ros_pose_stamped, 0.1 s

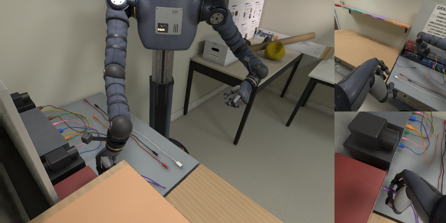R 660 -251 156, 57 1 -82, -67 -56 -48, 1, tips 17 35 106, 19 57 108, 7 45 63, -10 43 56, -22 42 51. L 359 253 294, -12 -75 -65, -99 16 -1, 13, tips 17 -27 107, 17 -67 108, 6 -44 74, -10 -40 66, -21 -39 60. Base. Camera 1105 -101 786, -80 10 -59, 8 99 6
right_pose: {position: {x: 0.6599, y: -0.2508, z: 0.1560}, orientation: {x: -0.844, y: 0.444, z: -0.263, w: 0.144}}
right_gripper: {position: 0.0008}
right_thumb: {thumb_x: 0.0166, thumb_y: 0.0353, thumb_z: 0.1058}
right_index: {index_x: 0.0185, index_y: 0.0569, index_z: 0.1082}
right_middle: {middle_x: 0.0068, middle_y: 0.0454, middle_z: 0.0626}
right_ring: {ring_x: -0.0101, ring_y: 0.0426, ring_z: 0.0560}
right_little: {little_x: -0.0219, little_y: 0.0419, little_z: 0.0512}
left_pose: {position: {x: 0.3592, y: 0.2532, z: 0.2942}, orientation: {x: 0.588, y: -0.691, z: 0.274, w: 0.318}}
left_gripper: {position: 0.0131}
left_thumb: {thumb_x: 0.0168, thumb_y: -0.0272, thumb_z: 0.1066}
left_index: {index_x: 0.0172, index_y: -0.0668, index_z: 0.1079}
left_middle: {middle_x: 0.0065, middle_y: -0.0437, middle_z: 0.0745}
left_ring: {ring_x: -0.0099, ring_y: -0.0397, ring_z: 0.0665}
left_little: {little_x: -0.0214, little_y: -0.0390, little_z: 0.0599}
base: {forward: 0.0000, left: 0.0000, turn_left: 0.000}

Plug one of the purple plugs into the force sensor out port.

right_pose: {position: {x: 0.6605, y: -0.2512, z: 0.1559}, orientation: {x: -0.844, y: 0.445, z: -0.262, w: 0.144}}
right_gripper: {position: 0.0000}
right_thumb: {thumb_x: 0.0180, thumb_y: 0.0409, thumb_z: 0.1032}
right_index: {index_x: 0.0196, index_y: 0.0511, index_z: 0.1050}
right_middle: {middle_x: 0.0068, middle_y: 0.0454, middle_z: 0.0629}
right_ring: {ring_x: -0.0103, ring_y: 0.0429, ring_z: 0.0564}
right_little: {little_x: -0.0216, little_y: 0.0419, little_z: 0.0512}
left_pose: {position: {x: 0.3591, y: 0.2532, z: 0.2942}, orientation: {x: 0.588, y: -0.691, z: 0.274, w: 0.318}}
left_gripper: {position: 0.0133}
left_index: {index_x: 0.0172, index_y: -0.0670, index_z: 0.1079}
left_middle: {middle_x: 0.0065, middle_y: -0.0438, middle_z: 0.0746}
left_ring: {ring_x: -0.0099, ring_y: -0.0397, ring_z: 0.0666}
left_little: {little_x: -0.0213, little_y: -0.0390, little_z: 0.0600}
